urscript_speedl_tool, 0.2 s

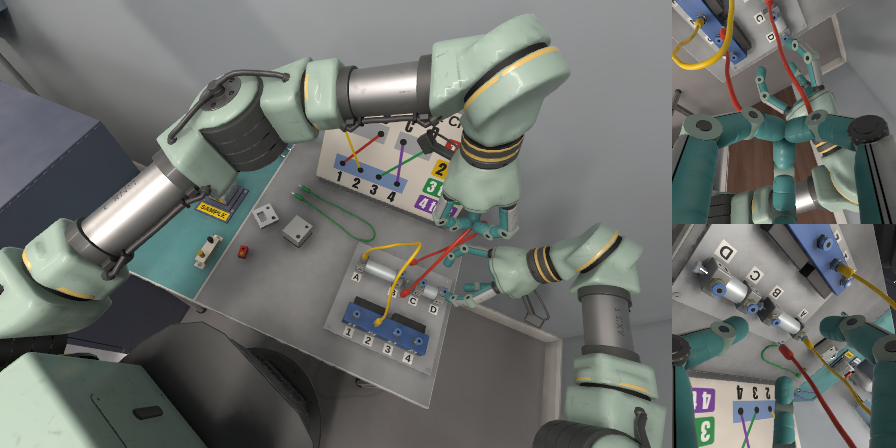R 303 584 186, -51 86 7, -85 -51 11, 65, tips 0 -41 146, 35 20 147, -35 20 147. L 241 387 212, 32 94 -12, 37 0 93, 1, tips 0 8 134, 8 -2 134, -9 -5 134. Base. Camera 765, 8 88 47, 100 -9 0

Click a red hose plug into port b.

speedl(in_tool([0.000, 0.012, 0.033, 0.00, 0.00, 0.00]), a=5) # right
rq_move(138) # right
set_thumb([0.000, 0.000, 0.000]) # right
set_index([0.000, 0.000, 0.000]) # right
set_middle([0.000, 0.000, 0.000]) # right
speedl(in_tool([0.014, 0.016, -0.007, 0.01, 0.01, 0.02]), a=5) # left
rq_move(255) # left
set_thumb([0.000, 0.000, 0.000]) # left
set_index([0.000, 0.000, 0.000]) # left
set_middle([0.000, 0.000, 0.000]) # left
set_base([0.000, 0.000, 0.00])
